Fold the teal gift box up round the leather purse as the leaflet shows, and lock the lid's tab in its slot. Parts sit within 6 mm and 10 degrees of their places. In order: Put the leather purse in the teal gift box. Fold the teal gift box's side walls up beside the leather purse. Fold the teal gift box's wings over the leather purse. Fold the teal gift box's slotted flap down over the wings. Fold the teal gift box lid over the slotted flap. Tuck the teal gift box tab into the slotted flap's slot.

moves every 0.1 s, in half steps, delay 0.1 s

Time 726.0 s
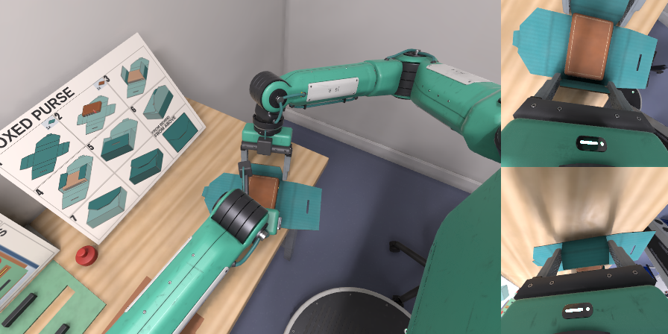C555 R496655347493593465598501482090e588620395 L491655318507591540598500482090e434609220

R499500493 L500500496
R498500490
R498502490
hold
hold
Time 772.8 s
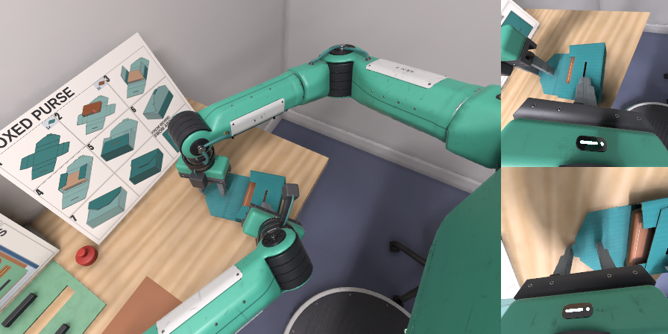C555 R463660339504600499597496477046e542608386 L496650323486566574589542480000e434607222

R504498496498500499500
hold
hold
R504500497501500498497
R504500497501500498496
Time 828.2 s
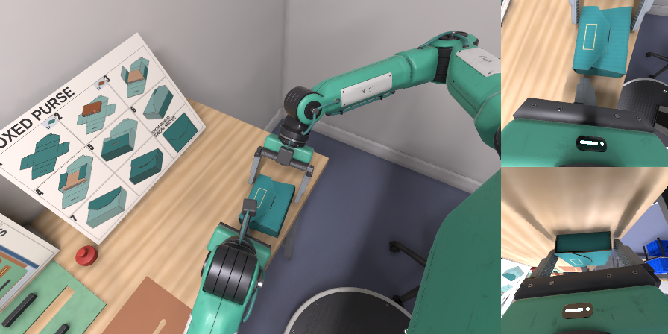C555 R502655336468578446592512463110e606610397 L485655310502579561589526463000e455649196

R499464497502498501500 L500494487
R502472496504494502500 L499494484
R502482496505488503500 L497494483
R502486496505484503500 L497494483
R502486496508482502500 L498492481
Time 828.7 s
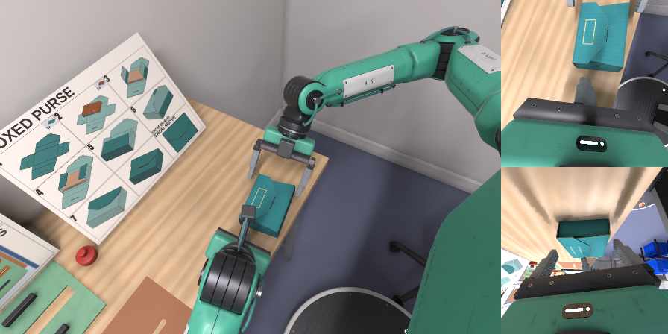C555 R502648336470579447593514467110e605608398 L484654307503579561590526463000e455648193

R502486496510480503500 L498492481
R503486495509478504500e478494504 L498494481
R501488494509478504500 L497494483
R501488494512476504500 L497494483
R501488494512474504500 L498494486
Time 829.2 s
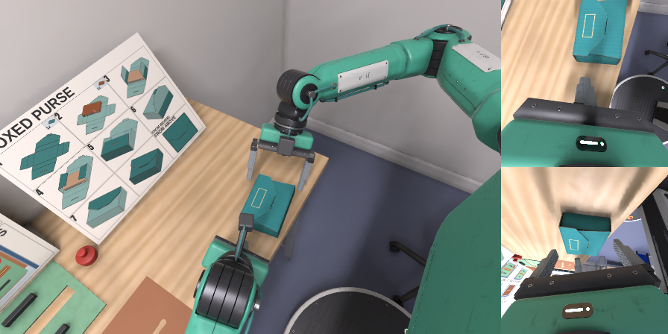C555 R502645335477582448597519487110e600607399 L484653302503579561590526463000e454647188

R502488492511474505500 L500494487
R502492492513474506500 L500496487
R502492492513472504500 L499496488
R501494489513472504500
R499496488513472504500
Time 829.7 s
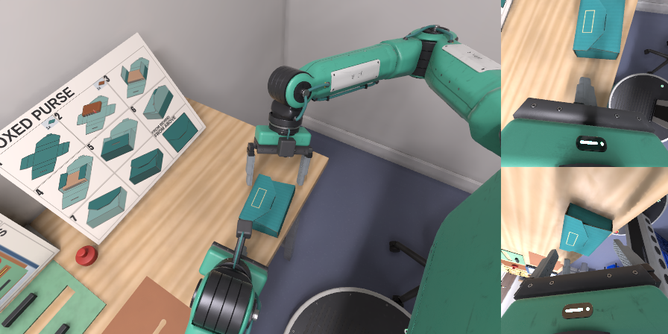C555 R502643334486587453596523514110e593608399 L483652299502579561589526463000e453646185

R501498489513470504500
R503498490513468506500
R500498491513470506500
R499500488513470504500
R499502488515470505500
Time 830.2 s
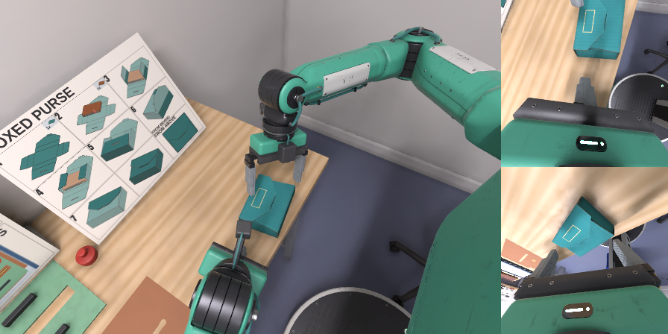C555 R502643332493592461587525544110e585608399 L483652299502579561589526463000e453646185

R500504491515470505500
R500504491513470506500
R500504491513470506500
R500506491513472504500
R499506493513472504500
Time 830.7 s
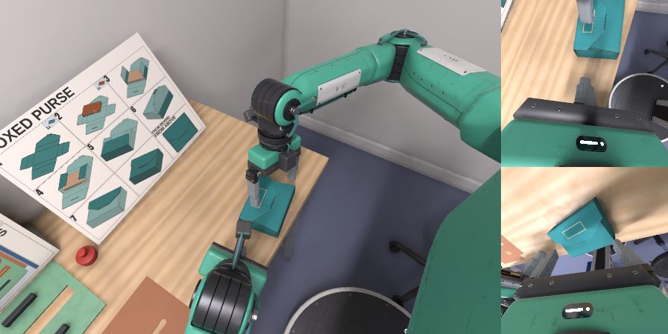C555 R502644330498596472569522569110e577609398 L483652299502579561589526463000e453646185

R501506494513472504500
R501506494511474505500
R500508496511474505500
R500508496512476504500
R499506497512478504500
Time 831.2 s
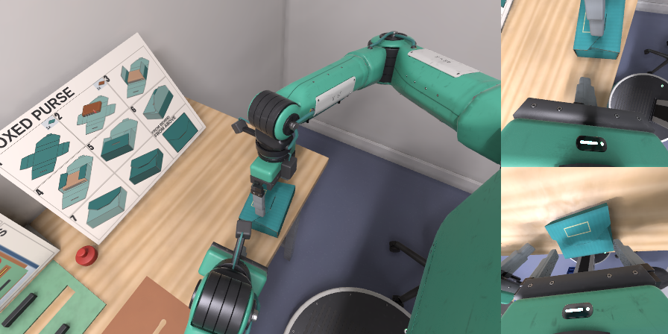C555 R501646328499599483547515587110e571609397 L483652299503579561589526463000e453646185

R499506497509478504500
R501508498509480504500
R501506498507482504500
R501504498507484504500
R500504500507486504500
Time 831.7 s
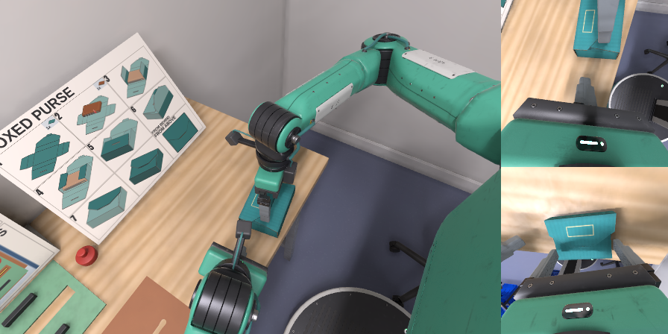C555 R501649328498600491529509595110e568609396 L483652299503579561590526463000e453646185

hold
hold
R501498498500500500500
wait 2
R501500498
R501502498
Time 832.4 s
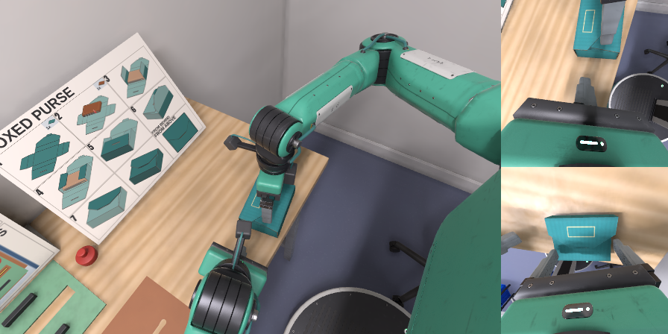C555 R501649328497600494523506597110e567609396 L483652299503579561590526463000e453646185

R502504496
R502504496
R501504498497500501500
R501504498
hold
